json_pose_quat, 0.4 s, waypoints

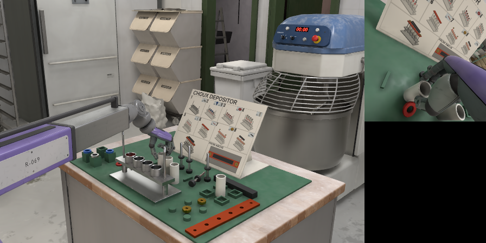R 847 291 978, 0 0 -100, 95 -32 0, 27, tips 15 24 122, 24 66 123, 6 66 123, -8 29 65, -17 31 57. Base. Camera -36 -784 1550, 65 70 -30, 74 -68 0
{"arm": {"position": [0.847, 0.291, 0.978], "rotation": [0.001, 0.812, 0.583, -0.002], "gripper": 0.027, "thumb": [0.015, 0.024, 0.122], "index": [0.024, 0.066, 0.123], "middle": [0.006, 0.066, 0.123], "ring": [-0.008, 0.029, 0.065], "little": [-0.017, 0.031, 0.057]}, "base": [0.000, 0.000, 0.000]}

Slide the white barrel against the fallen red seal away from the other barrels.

{"arm": {"position": [0.854, 0.308, 0.978], "gripper": 0.013, "thumb": [0.015, 0.037, 0.119], "index": [0.023, 0.059, 0.121], "middle": [0.006, 0.059, 0.121], "ring": [-0.009, 0.029, 0.063], "little": [-0.016, 0.031, 0.058]}}
